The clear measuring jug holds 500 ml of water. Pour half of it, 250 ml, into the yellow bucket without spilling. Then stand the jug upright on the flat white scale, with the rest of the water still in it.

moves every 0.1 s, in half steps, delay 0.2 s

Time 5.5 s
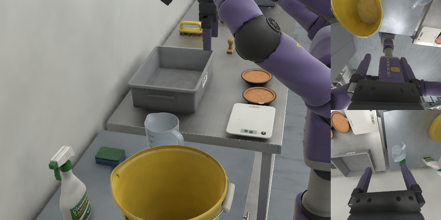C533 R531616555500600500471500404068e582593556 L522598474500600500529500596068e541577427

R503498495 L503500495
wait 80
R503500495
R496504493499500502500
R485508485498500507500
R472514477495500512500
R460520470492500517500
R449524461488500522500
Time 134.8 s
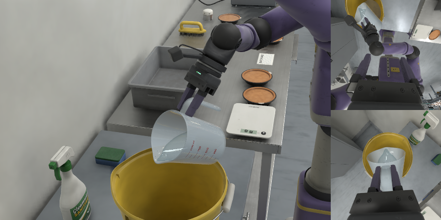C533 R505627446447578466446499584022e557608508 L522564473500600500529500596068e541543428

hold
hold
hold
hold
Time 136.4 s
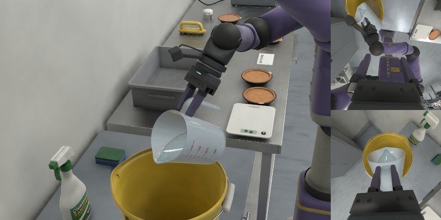C533 R505627446447578466446499584022e557608508 L522564473500600500529500596068e541543428

hold
hold
hold
hold
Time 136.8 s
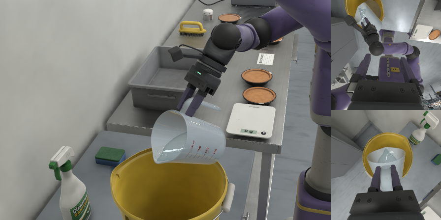C533 R505627446447578466446499584022e557608508 L522564473500600500529500596068e541543428

hold
hold
hold
hold
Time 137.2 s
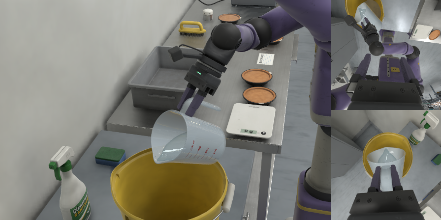C533 R505627446447578466446499584022e557608508 L522564473500600500529500596068e541543428

hold
hold
hold
hold
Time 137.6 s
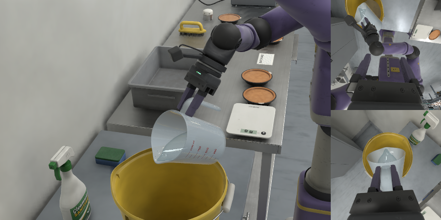C533 R505627446447578466446499584022e557608508 L522564473500600500529500596068e541543428

hold
hold
hold
hold
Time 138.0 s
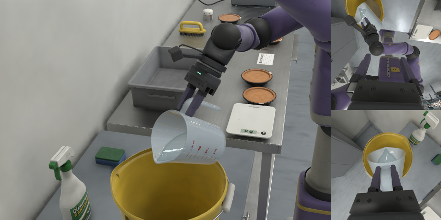C533 R505627446447578466446499584022e557608508 L522564473500600500529500596068e541543428

hold
hold
hold
hold
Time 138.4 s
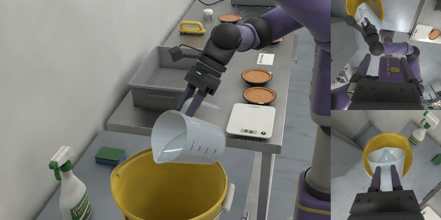C533 R505627446447578466446499584022e557608508 L522564473500600500529500596068e541543428

hold
hold
hold
hold
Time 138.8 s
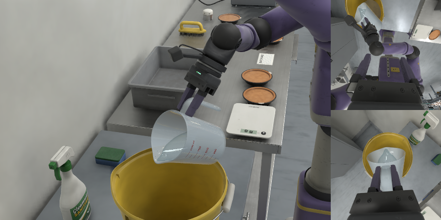C533 R505627446447578466446499584022e557608508 L522564473500600500529500596068e541543428

hold
hold
hold
hold
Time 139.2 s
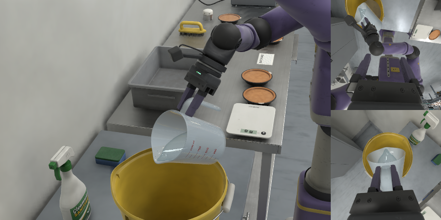C533 R505627446447578466446499584022e557608508 L522564473500600500529500596068e541543428

hold
hold
hold
hold
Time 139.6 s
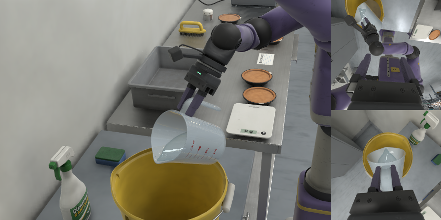C533 R505627446447578466446499584022e557608508 L522564473500600500529500596068e541543428

hold
hold
hold
hold
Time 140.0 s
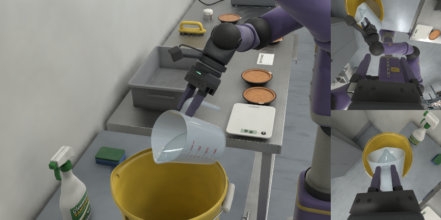C533 R505627446447578466446499584022e557608508 L522564473500600500529500596068e541543428

hold
hold
hold
hold
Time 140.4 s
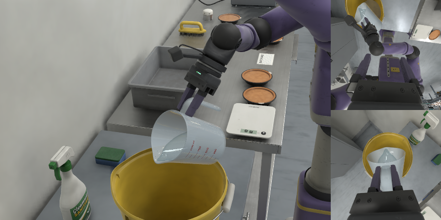C533 R505627446447578466446499584022e557608508 L522564473500600500529500596068e541543428

hold
hold
hold
hold
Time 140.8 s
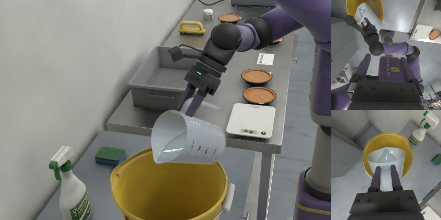C533 R505627446447578466446499584022e557608508 L522564473500600500529500596068e541543428

hold
hold
hold
hold
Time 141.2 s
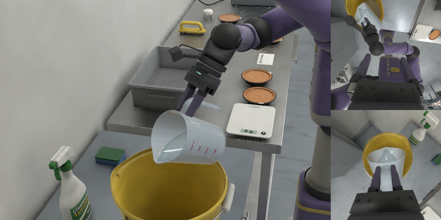C533 R505627446447578466446499584022e557608508 L522564473500600500529500596068e541543428

hold
hold
hold
hold
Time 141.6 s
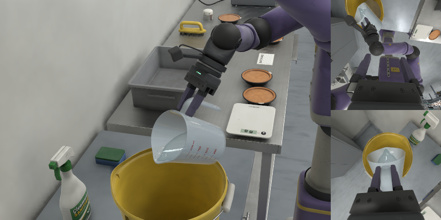C533 R505627446447578466446499584022e557608508 L522564473500600500529500596068e541543428

hold
hold
hold
hold
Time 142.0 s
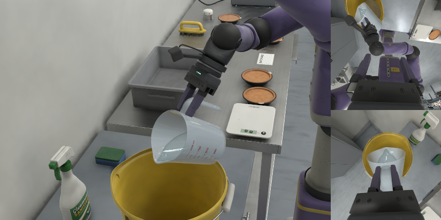C533 R505627446447578466446499584022e557608508 L522564473500600500529500596068e541543428

hold
hold
hold
hold
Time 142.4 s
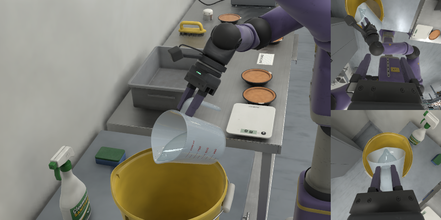C533 R505627446447578466446499584022e557608508 L522564473500600500529500596068e541543428

hold
hold
hold
hold
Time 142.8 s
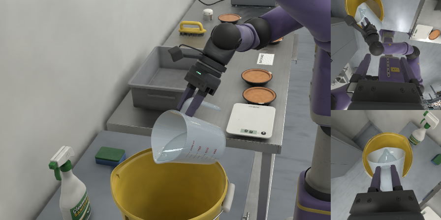C533 R505627446447578466446499584022e557608508 L522564473500600500529500596068e541543428

hold
hold
hold
hold
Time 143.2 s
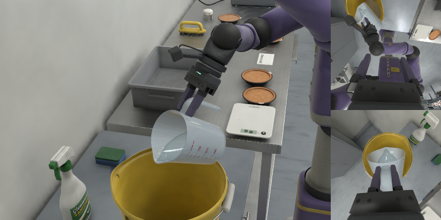C533 R505627446447578466446499584022e557608508 L522564473500600500529500596068e541543428

hold
hold
hold
hold
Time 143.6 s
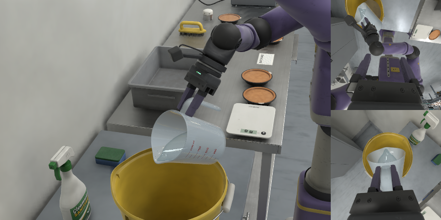C533 R505627446447578466446499584022e557608508 L522564473500600500529500596068e541543428

hold
hold
hold
hold
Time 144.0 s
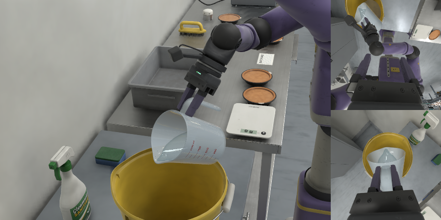C533 R505627446447578466446499584022e557608508 L522564473500600500529500596068e541543428

hold
hold
hold
hold
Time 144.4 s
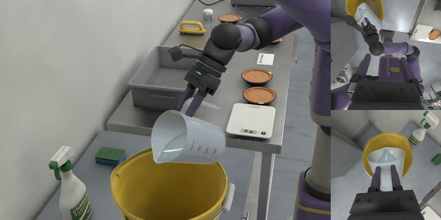C533 R505627446447578466446499584022e557608508 L522564473500600500529500596068e541543428

hold
hold
hold
hold
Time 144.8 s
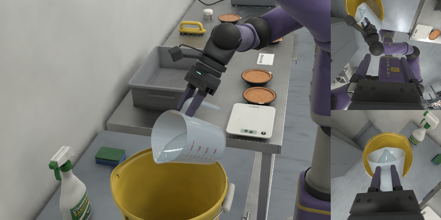C533 R505627446447578466446499584022e557608508 L522564473500600500529500596068e541543428

hold
hold
hold
hold
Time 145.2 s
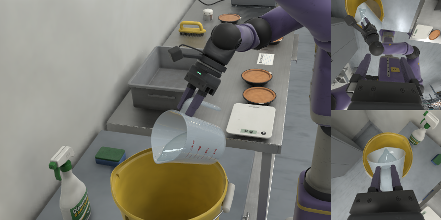C533 R505627446447578466446499584022e557608508 L522564473500600500529500596068e541543428

hold
hold
hold
hold
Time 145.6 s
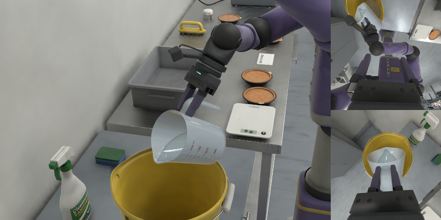C533 R505627446447578466446499584022e557608508 L522564473500600500529500596068e541543428

hold
hold
R505496503499500498500
R505496503501500498500
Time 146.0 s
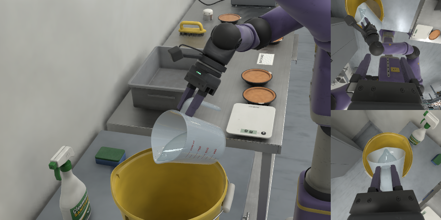C533 R505627446447578466446499584022e557608508 L522564473500600500529500596068e541543428

R502496501
R502496499501500498500e493486498
R502496499e491482498
R502496501501500498500e494486495
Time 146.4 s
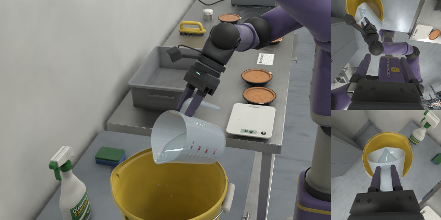C533 R504627446449579467446500584022e556607507 L522564473500600500529500596068e542543428

R502498501503500497500e496490493
R502498499503500497500e497492490
R502498499501500498500e497492490
R502498501501500498500e496488495
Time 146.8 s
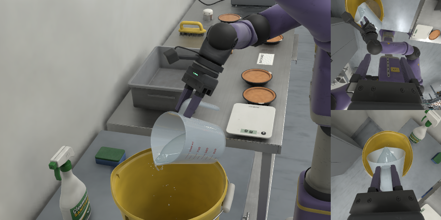C533 R503628445451581469446499584022e555605506 L522564473500600500529500596068e542543428

R502498501503500495500e494484495
Re494486495
R504496501e495488497
R504496501502500499500e495486497
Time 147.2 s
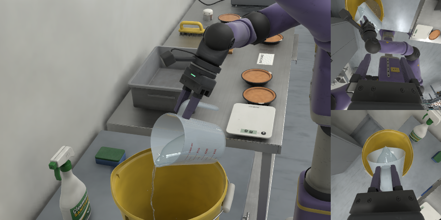C533 R503628445453583470446500584022e555603505 L522564473500600500529500596068e542543428

R505498503
hold
R505496503
hold
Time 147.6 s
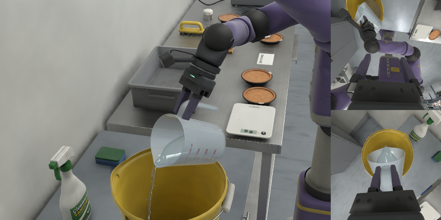C533 R503629444453583470446499584022e554602505 L522564473500600500529500596068e542543428

hold
hold
hold
hold
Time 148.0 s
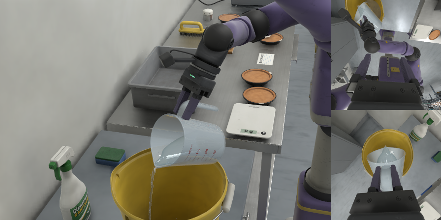C533 R503628444453583470446499584022e554602505 L522564473500600500529500596068e542543428

hold
hold
hold
hold
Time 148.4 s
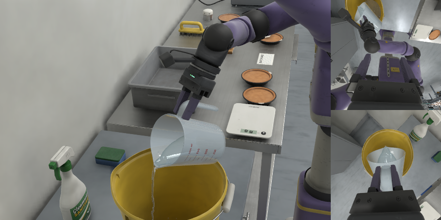C533 R503628444453583470446499584022e554602505 L522564473500600500529500596068e542543428

hold
hold
hold
hold
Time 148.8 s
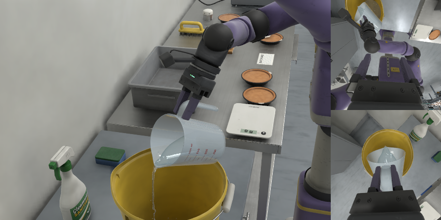C533 R503628444453583470446499584022e554602505 L522564473500600500529500596068e542543428

hold
hold
hold
hold
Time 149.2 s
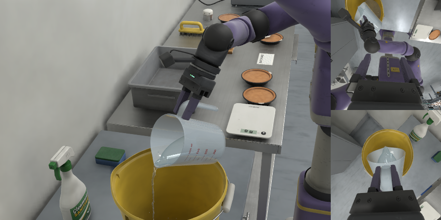C533 R503628444453583470446499584022e554602505 L522564473500600500529500596068e542543428

hold
hold
hold
hold
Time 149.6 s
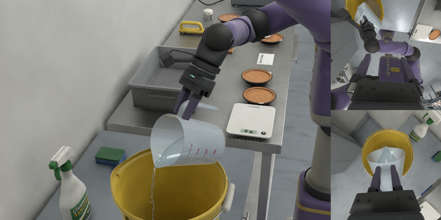C533 R503628444453583470446499584022e554602505 L522564473500600500529500596068e542543428

hold
hold
hold
hold
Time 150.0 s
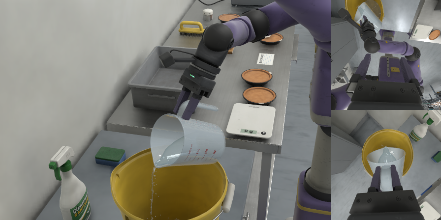C533 R503628444453583470446499584022e554602505 L522564473500600500529500596068e542543428

hold
hold
hold
hold
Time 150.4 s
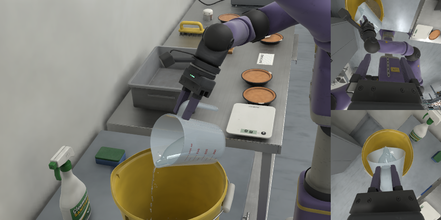C533 R503628444453583470446499584022e554602505 L522564473500600500529500596068e542543428

hold
hold
hold
hold
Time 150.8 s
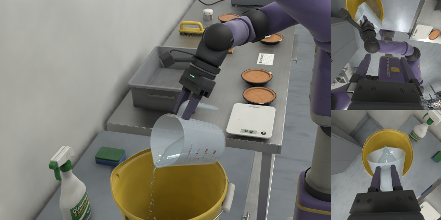C533 R503628444453583470446499584022e554602505 L522564473500600500529500596068e542543428

hold
hold
hold
hold
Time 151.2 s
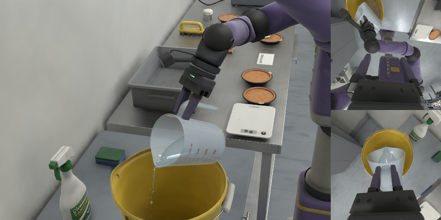C533 R503628444453583470446499584022e554602505 L522564473500600500529500596068e542543428

hold
hold
hold
hold
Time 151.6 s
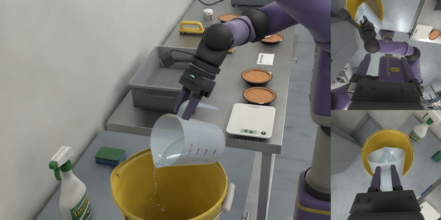C533 R503628444453583470446499584022e554602505 L522564473500600500529500596068e542543428

hold
hold
hold
hold
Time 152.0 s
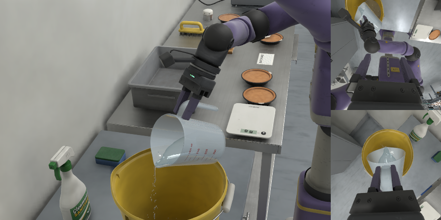C533 R503628444453583470446499584022e554602505 L522564473500600500529500596068e542543428

hold
hold
hold
hold
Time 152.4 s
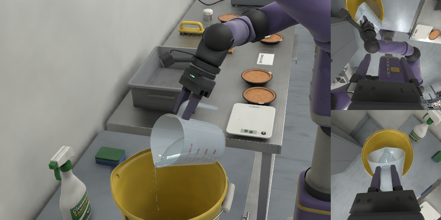C533 R503628444453583470446499584022e554602505 L522564473500600500529500596068e542543428

hold
hold
hold
hold
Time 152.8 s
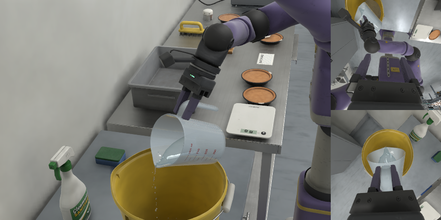C533 R503628444453583470446499584022e554602505 L522564473500600500529500596068e542543428

hold
hold
hold
hold
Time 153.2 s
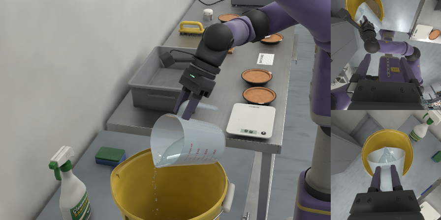C533 R503628444453583470446499584022e554602505 L522564473500600500529500596068e542543428

hold
hold
hold
hold
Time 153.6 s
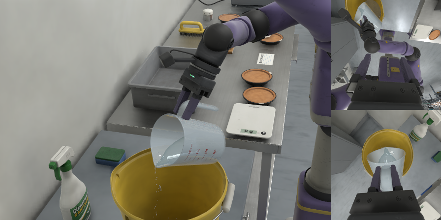C533 R503628444453583470446499584022e554602505 L522564473500600500529500596068e542543428

hold
hold
hold
hold
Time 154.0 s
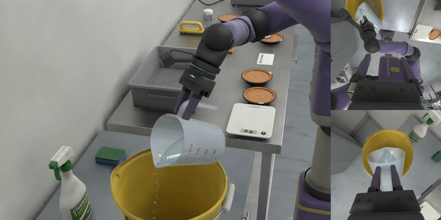C533 R503628444453583470446499584022e554602505 L522564473500600500529500596068e542543428

hold
hold
hold
hold
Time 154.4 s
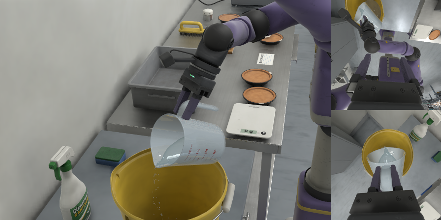C533 R503628444453583470446499584022e554602505 L522564473500600500529500596068e542543428

hold
hold
hold
hold
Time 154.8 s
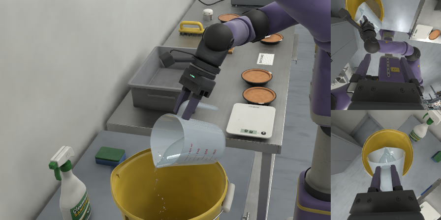C533 R503628444453583470446499584022e554602505 L522564473500600500529500596068e542543428

hold
hold
hold
hold
